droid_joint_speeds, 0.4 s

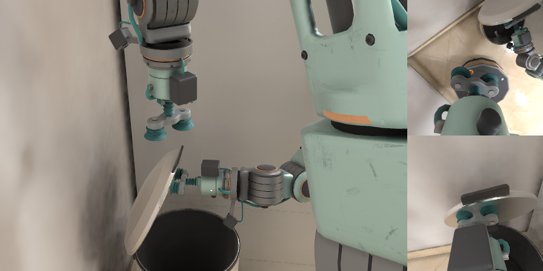R joints 70 13 52 85 -50 27 -107, 592 86 538, 71 71 -3, 71 -71 0, 40. L joints 160 1 13 121 7 -40 8, 449 184 756, 0 0 -100, 0 -100 0, 40. Torso joints 355. Camera 0 482 1059, 67 -54 -50, -62 -78 1

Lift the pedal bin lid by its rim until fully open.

[0.07, -0.33, 0.24, -0.52, 0.53, -0.07, 0.41, 0.00, 0.00, 0.00, 0.00, 0.00, 0.00, 0.01, 0.00, 0.00, 0.002]
